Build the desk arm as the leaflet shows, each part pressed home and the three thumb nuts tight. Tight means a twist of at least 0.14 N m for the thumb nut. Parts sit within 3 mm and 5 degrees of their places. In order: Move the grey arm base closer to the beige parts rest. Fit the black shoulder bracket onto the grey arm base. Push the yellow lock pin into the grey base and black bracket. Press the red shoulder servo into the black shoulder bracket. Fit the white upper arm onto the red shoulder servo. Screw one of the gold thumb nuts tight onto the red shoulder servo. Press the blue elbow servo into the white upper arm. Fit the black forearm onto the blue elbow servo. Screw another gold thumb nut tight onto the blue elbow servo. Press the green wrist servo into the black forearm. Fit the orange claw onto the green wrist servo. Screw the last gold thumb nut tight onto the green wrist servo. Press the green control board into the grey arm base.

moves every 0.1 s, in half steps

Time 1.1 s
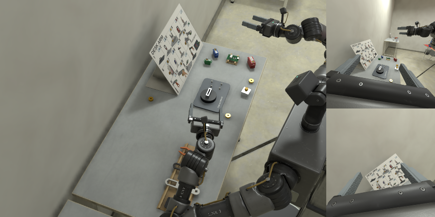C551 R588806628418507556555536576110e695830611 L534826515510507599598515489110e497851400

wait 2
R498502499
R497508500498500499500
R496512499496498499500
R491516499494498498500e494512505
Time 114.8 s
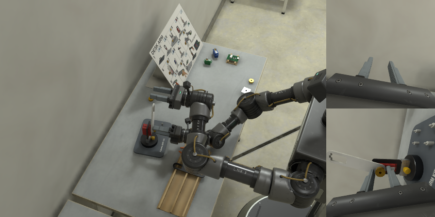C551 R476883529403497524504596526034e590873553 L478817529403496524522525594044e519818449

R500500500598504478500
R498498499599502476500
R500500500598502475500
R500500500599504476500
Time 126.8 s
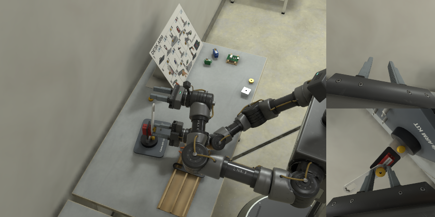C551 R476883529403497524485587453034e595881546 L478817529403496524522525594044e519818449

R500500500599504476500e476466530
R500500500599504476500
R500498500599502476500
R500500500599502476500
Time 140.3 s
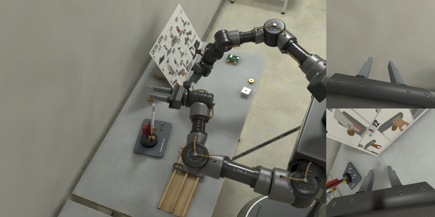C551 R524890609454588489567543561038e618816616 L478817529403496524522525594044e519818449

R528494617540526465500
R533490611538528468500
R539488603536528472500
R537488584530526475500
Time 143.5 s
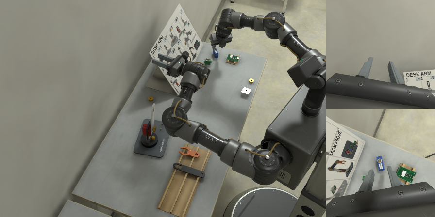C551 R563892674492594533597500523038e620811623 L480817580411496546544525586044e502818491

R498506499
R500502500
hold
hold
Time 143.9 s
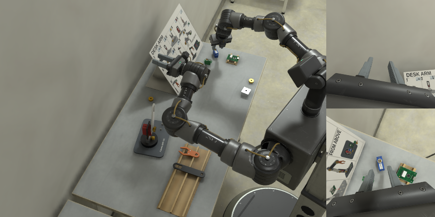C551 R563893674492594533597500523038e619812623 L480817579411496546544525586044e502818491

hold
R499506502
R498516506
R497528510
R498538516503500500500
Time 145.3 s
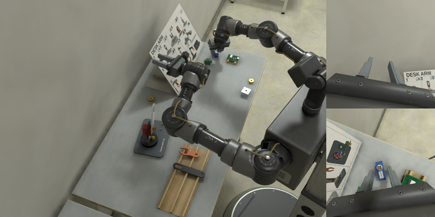C551 R561904679492594534597500523038e613822620 L480817579411496546544525586044e502818491

hold
hold
R500500500
hold
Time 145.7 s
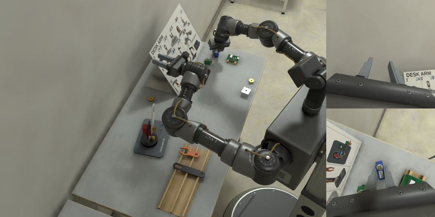C551 R562904679492594534597500523019e614821620 L481816579411496546544525586044e502818491

hold
hold
hold
R500486500 L494530508515510483460
R498472499499496502500 L492564514532520466460
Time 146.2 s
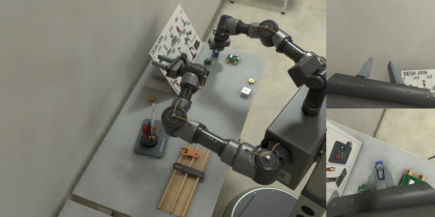C551 R561902679492594534597500523019e614821620 L480821581414500550550514586035e501817490

R490452490500478507500 L499588504542526449460
R480438473501456516500 L511606491548530434472
R470426443501440526500e614456551 L530610470548526424500
R459422413502434531500e619470545 L545606449543520417500e459560403
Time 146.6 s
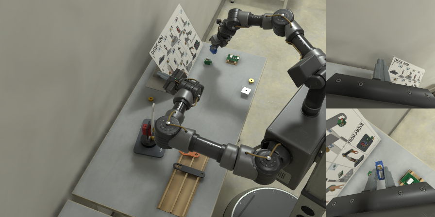C551 R556889670469591529583511555019e630812628 L484844577430519568557458571000e494814476

R454430397504440535500 L551596431537512416500e469590400
R452444386506446536500 L550588415530504415500e479594403
R453456381507454535500 L544582406523496415500e489574413
R454462380507460535500 L542578402518488411500e493544418
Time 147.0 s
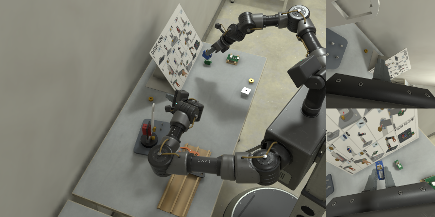C551 R545878646439577516552524582019e648810632 L494862558450543575516419557000e489832455

R456468377506466536500 L534578399514482409500
R456472377506470536500 L526576400511478407500
R456472377508474536500 L515576405508476407500
R458474378508478536500e494536501 L502576412504474409500
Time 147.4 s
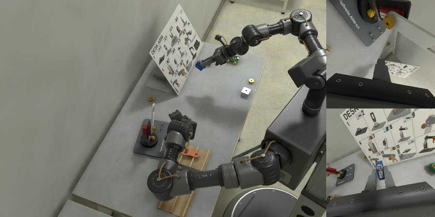C551 R537872623421560506529528591019e652817633 L498877540472562573459423549000e488838433

R458478378508480536500e481544496 L489580423502472410500
R460480379508484536500e469556492 L477580433499470410500
R460482379508486536500e459566488 L463580446498470414500
R458482381507488538500e448576479 L453576459497474423500
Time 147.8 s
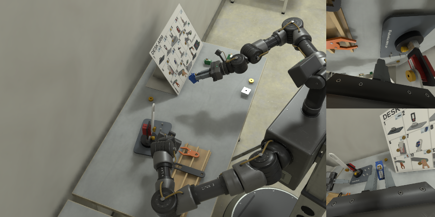C551 R526867593406534498507526596019e645828632 L492897524505572570409475532000e492843415

R456482381507492538500 L454560474495480442500
R457484382507496538500 L465544487496486462500
R457484382507498538500 L481536496498492479500
R458484385507502538500e415622416 L494530498
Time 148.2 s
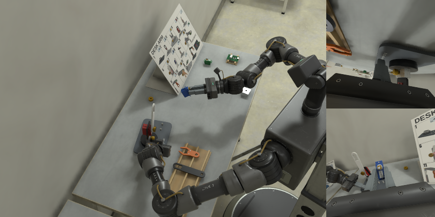C551 R517863567400509496498521598019e630849622 L486906522517570569403500524000e494847416

R455484388506506539500e411616395 L498520499
R452484386504510538500 L501516498499500502500
R446484391504516538500 L501520498
R440486399500520537500 L501530498
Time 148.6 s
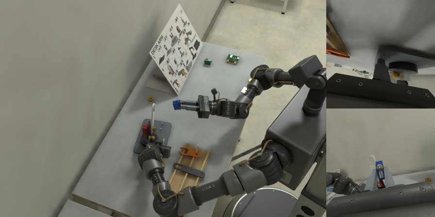C551 R506859544402481504501517599019e611872597 L485907522516569570403499524000e494848416

R432486413497528535500
R427486434494534528500 L502532494
R434488464493532517500
R450492491491526509500
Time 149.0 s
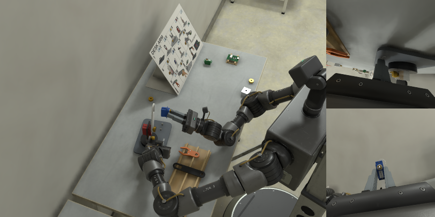C551 R492856532410464526519523596019e596881562 L485907522516568571403499523000e494849416

R465496504493514502500e475488447
R478500506
R484502505
R488502503
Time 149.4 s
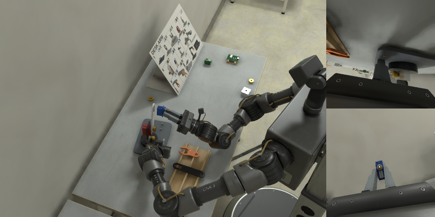C551 R489855533412465530522525594019e593879555 L485907522516568571403499523000e494849415

hold
hold
R494504501
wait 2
Re492490504
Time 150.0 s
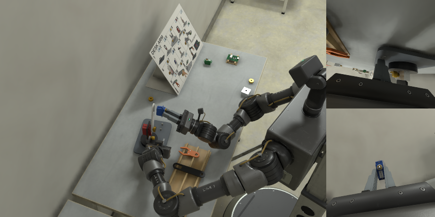C551 R488855533411465530522525594019e592879555 L485907522516568571403499523000e494849415

Re486480509
Re484478508
R488502503500502500500 L504534495
R480502503 L504538495
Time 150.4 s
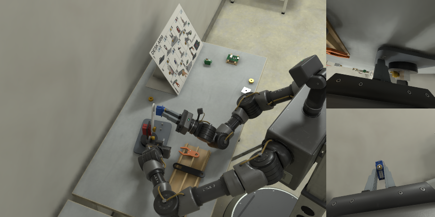C551 R488855533412464531523525594019e590875556 L485907522516568571403499523000e494849415

R478502503 L504542495
R474502506500502497500 L505544494
R471502509498502493500 L505546494
R471502506497500490500
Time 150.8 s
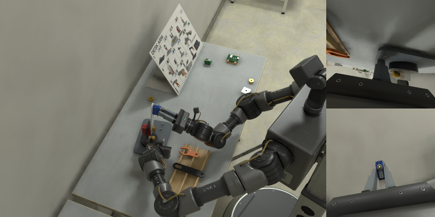C551 R483854534411467532524525594019e588874554 L486907523516568572403498523000e494849415

R475502504499500492500
R479502505
hold
hold
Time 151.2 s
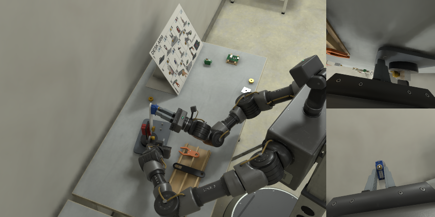C551 R481854534411469532525525594019e587872553 L486907523516568572403498523000e494849415

hold
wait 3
R490506503
R486508505
R488508503
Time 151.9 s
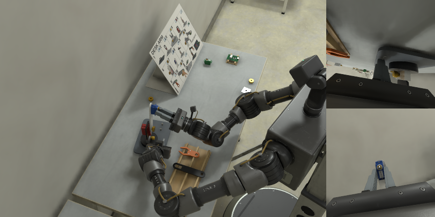C551 R480854535411469532525525594019e587872553 L486907523516568572403498523000e494849415

R490508503
hold
hold
hold
Re495494506
